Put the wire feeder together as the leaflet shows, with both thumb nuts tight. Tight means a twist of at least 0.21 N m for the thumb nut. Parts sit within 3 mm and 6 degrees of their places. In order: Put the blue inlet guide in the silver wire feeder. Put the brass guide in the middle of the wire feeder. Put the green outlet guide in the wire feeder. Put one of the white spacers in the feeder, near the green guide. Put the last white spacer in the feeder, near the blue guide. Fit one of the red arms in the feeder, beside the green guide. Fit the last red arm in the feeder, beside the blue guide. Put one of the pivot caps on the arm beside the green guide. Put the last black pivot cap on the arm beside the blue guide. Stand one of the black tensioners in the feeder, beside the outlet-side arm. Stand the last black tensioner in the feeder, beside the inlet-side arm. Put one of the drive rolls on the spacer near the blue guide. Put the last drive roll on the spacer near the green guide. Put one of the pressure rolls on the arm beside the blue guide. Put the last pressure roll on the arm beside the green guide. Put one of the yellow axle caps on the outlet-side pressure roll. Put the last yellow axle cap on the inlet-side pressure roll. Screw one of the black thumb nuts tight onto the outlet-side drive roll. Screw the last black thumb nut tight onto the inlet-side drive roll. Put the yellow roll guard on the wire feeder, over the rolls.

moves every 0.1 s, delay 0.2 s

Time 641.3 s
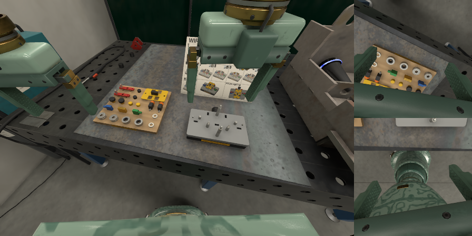C550 R522540297501600500600499503110e593497293 L439548296500600500400500496110e375505263 E498551

hold
B500500496
B499501486
B499503473
B498505461
R500500500 B498506450
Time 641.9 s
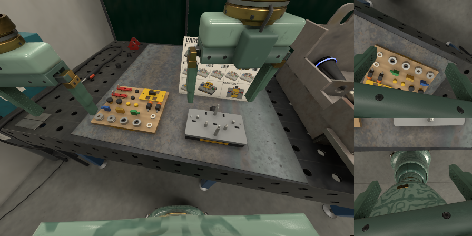C550 R522540297501600500600499503110e593497293 L439548296500600500400500496110e375505263 E498551

B498506440
B497507433
L501499499 B497508428
B497508426
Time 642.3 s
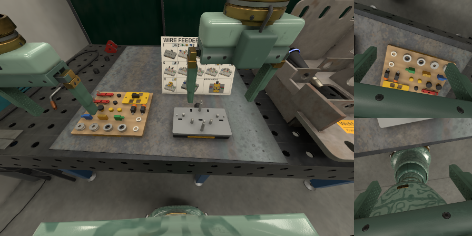C550 R522540297501600500600499503110e591497295 L439548296500600500400500497110e375505260 E498551

B497508427
B497508431
B497507436
R500499499 B497506444
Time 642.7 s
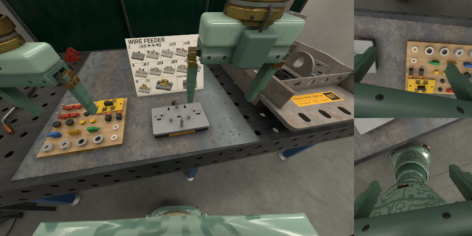C550 R522540297501600500600499503110e591497295 L439548296500600500400500496110e374505260 E498551

B498505455
B499503468
B499502480
hold
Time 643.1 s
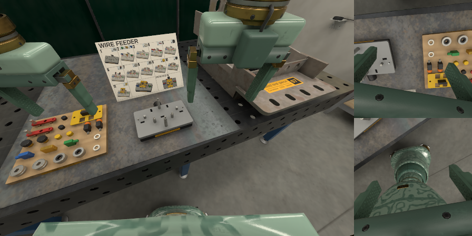C550 R522540297501600500600499503110e592497294 L439548296500600500400500496110e375505261 E498551

hold
hold
hold
hold
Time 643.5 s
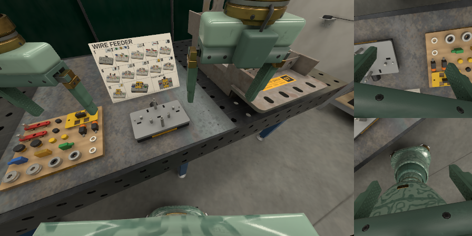C550 R522540297501600500600499503110e593497293 L439548296500600500400500496110e375505263 E498551

hold
E504499
E523496
E554490
E586484
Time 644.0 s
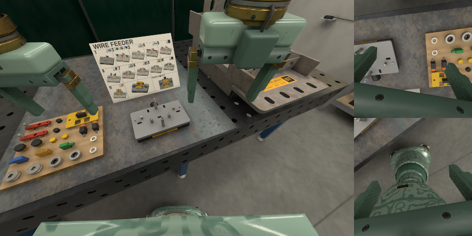C550 R522540297501600500600499502110e593497292 L440548296500600500400500498110e376505264 E499551

E606479
E608479
E591482
E559489
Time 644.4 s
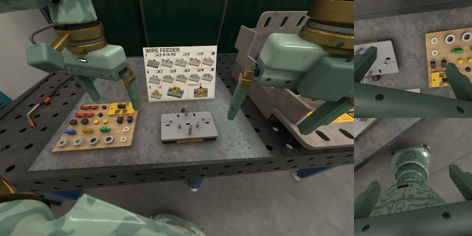C546 R544541284501600500594499466110e608498254 L466549312500600500406500533110e395506305 E520547

hold
hold
hold
hold
